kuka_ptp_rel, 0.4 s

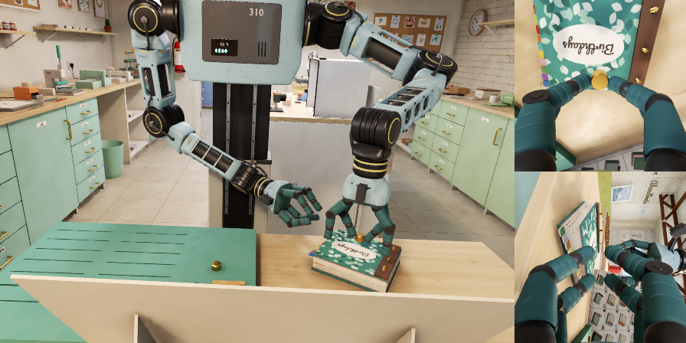R joints -10 3 -62 76 -135 -22 130, 299 188 69, 68 73 -12, 7 10 99, 9, tips 18 -13 131, 19 13 131, -19 13 131, -19 -13 131. L joints 52 54 -75 99 -114 77 104, 449 258 95, 0 0 -100, 51 86 0, 16, tips 16 15 131, 19 -17 131, -19 -56 131, -19 56 131. Torso joints 834. Base. Camera 1062 40 441, -94 2 -33, 0 100 4

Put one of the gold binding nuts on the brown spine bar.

R: PTP_REL {A1 0.00, A2 0.05, A3 -0.01, A4 0.04, A5 0.00, A6 -0.01, A7 0.03}
R: GRIP(9.7)
L: PTP_REL {A1 -1.32, A2 2.51, A3 0.51, A4 -4.44, A5 1.62, A6 -3.22, A7 -7.52}
L: GRIP(1.2)
